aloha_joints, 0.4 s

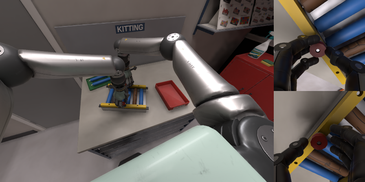R joints 100 17 -114 63 -76 18 -60, 658 -172 952, 0 0 -100, -96 -27 0, 41, tips 0 -30 145, 23 27 146, 0 28 146, -23 27 146. L joints 108 -5 -114 88 -65 19 -59, 484 -86 954, -1 0 -100, 46 -89 0, 25, tips 0 19 144, 23 -8 143, 0 -24 147, -23 -7 143. Torso joints 755. Base. Head -23 49. Camera 129 -34 1479, 60 -26 -76, -40 -92 0
[1.885, -0.088, -1.986, 1.533, -1.133, 0.329, -1.030, 0.19, 0.000, 0.019, 0.144, 0.023, -0.008, 0.143, 0.000, -0.024, 0.147, -0.023, -0.007, 0.143, 1.747, 0.305, -1.982, 1.094, -1.319, 0.308, -1.053, 0.32, 0.000, -0.030, 0.145, 0.023, 0.027, 0.146, 0.000, 0.028, 0.146, -0.023, 0.027, 0.146, 0.755, 0.000, 0.000, 0.000, -0.408, 0.851]

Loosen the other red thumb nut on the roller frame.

[1.805, -0.058, -1.886, 1.513, -1.253, 0.250, -0.169, 0.08, 0.000, 0.012, 0.142, 0.023, -0.014, 0.145, 0.000, -0.012, 0.144, -0.023, -0.012, 0.145, 1.753, 0.303, -1.995, 1.100, -1.310, 0.316, -0.133, 0.32, 0.000, -0.031, 0.145, 0.023, 0.027, 0.146, 0.000, 0.028, 0.147, -0.023, 0.027, 0.146, 0.756, 0.000, 0.000, 0.000, -0.408, 0.851]
